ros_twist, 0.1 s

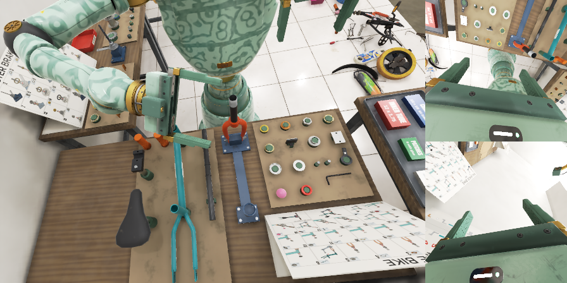R 540 -61 483, 38 92 -9, -62 32 72, 110. L 375 171 495, 0 0 -100, 0 -100 0, 110. Base. Camera 746 -36 787, -44 -7 -90, 10 99 -13

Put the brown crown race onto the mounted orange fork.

right_twist: {linear: {x: 0.142, y: -0.131, z: -0.136}, angular: {x: 1.27, y: 1.97, z: -1.26}}
right_gripper: {position: 0.110}
left_twist: {linear: {x: 0.000, y: 0.000, z: 0.000}, angular: {x: 0.00, y: 0.00, z: 0.00}}
left_gripper: {position: 0.110}
cmd_vel: {linear: {x: 0.000, y: 0.000}, angular: {z: 0.00}}
